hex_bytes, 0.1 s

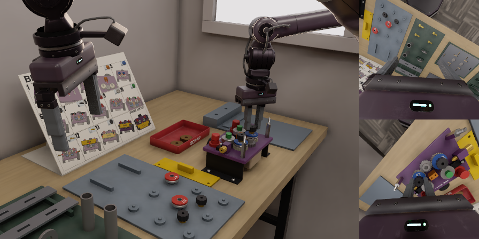R 235 430 1028, 0 100 0, -95 0 -32, 24. L -154 237 550, 11 99 9, -22 11 -97, 110. Base. Camera 541, 1 38 93, 100 -3 0

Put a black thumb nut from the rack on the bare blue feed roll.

7FA80080D8018007CDA45800800800800800800000800800800
